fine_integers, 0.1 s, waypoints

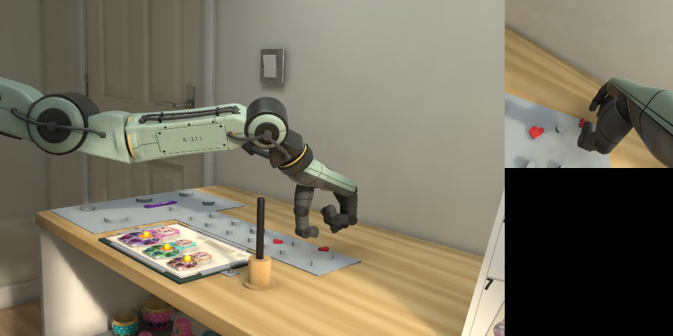R 533 -721 830, 7 -5 -100, 83 -55 9, 15, tips 22 33 129, 23 81 131, 8 52 90, -13 48 80. Camera -414 -1090 1140, 86 48 -18, 49 -87 3
53316,-72053,83045,27021,14427,555,1453,2200,3276,12864,2301,8058,13069,756,5220,8958,-1316,4846,7960

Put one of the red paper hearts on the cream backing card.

53274,-72152,82028,27024,14430,615,1239,2218,3446,12765,2302,7630,12881,757,5214,8751,-1313,4846,8043
